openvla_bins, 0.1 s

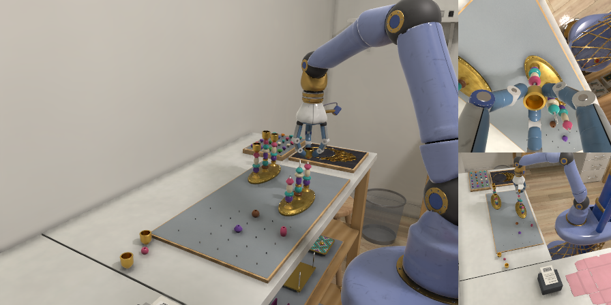R 237 -5 1095, 0 94 33, -11 33 -94, 23, tips 0 -19 146, 16 10 147, -16 10 146. Base. Camera 1330, 0 -94 -33

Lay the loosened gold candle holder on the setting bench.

123 125 124 128 128 128 14 128 128 128 128 128 128 128 128 128 128 128 128
